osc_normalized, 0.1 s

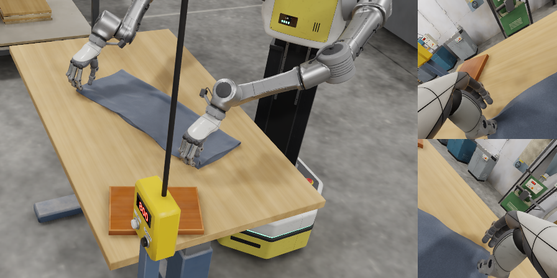R 478 -679 36, 4 -1 -100, 92 -39 5, 33, tips 15 26 134, 25 75 135, 6 75 135, -11 76 131. L 699 -191 38, 1 0 -100, -92 40 -1, 31, tips 15 -27 134, 25 -74 135, 6 -74 135, -11 -75 132. Camera 2057 150 1143, -79 -17 -59, -30 95 13

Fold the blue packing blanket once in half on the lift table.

[-0.013, 0.007, 0.065, 0.000, 0.000, 0.000, 0.15, -0.001, -0.007, 0.000, 0.000, 0.007, 0.000, 0.000, 0.007, 0.000, 0.000, 0.007, 0.000, -0.015, 0.006, 0.065, 0.000, 0.000, 0.000, 0.16, -0.001, 0.013, 0.000, 0.000, -0.011, 0.000, 0.000, -0.011, 0.000, 0.000, -0.012, 0.000]
